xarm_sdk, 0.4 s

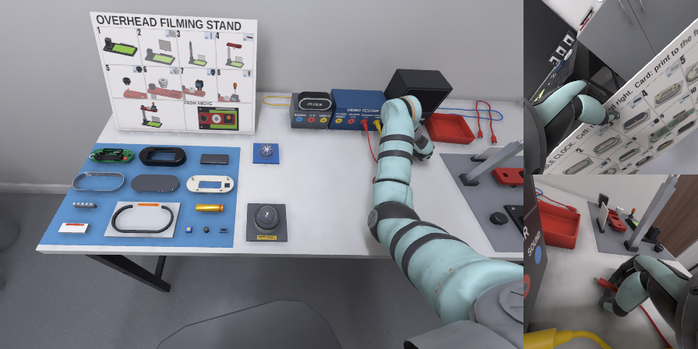R 477 -599 797, 24 -30 -92, -78 -63 0, 3, tips 15 27 90, 15 49 91, 6 37 59. L -127 631 768, 0 -1 -100, 0 -100 1, 0, tips 13 -38 104, 17 -48 105, 2 -47 105. Base. Head -14 46. Camera 154 -20 1319, 55 -17 -82, -24 -97 4
right.set_servo_cartesian([476.8, -599.0, 797.2, -179.8, -22.6, -51.0])
right.set_gripper_position(30)
right.move_thumb(14.6, 27.2, 89.6)
right.move_index(15.3, 48.6, 91.1)
right.move_middle(5.8, 36.7, 59.0)
left.set_servo_cartesian([-127.3, 631.1, 767.5, 179.3, 0.3, -0.3])
left.set_gripper_position(0)
left.move_thumb(12.7, -38.0, 103.7)
left.move_index(16.9, -47.6, 104.6)
left.move_middle(2.4, -47.3, 104.8)
base.move(0.0, 0.0, 0.0)
head.move(-14.3, 45.7)

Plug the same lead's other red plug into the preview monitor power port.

right.set_servo_cartesian([476.8, -599.5, 796.2, -179.8, -22.6, -51.0])
right.set_gripper_position(0)
right.move_thumb(14.6, 30.2, 89.0)
right.move_index(15.3, 45.3, 90.5)
right.move_middle(5.7, 36.7, 56.7)
left.set_servo_cartesian([-127.4, 631.0, 768.5, 179.4, 0.3, -0.3])
left.move_thumb(18.3, -64.1, 88.7)
left.move_index(16.4, -30.3, 96.0)
left.move_middle(3.6, -36.8, 99.0)
base.move(0.1, 0.1, 0.0)
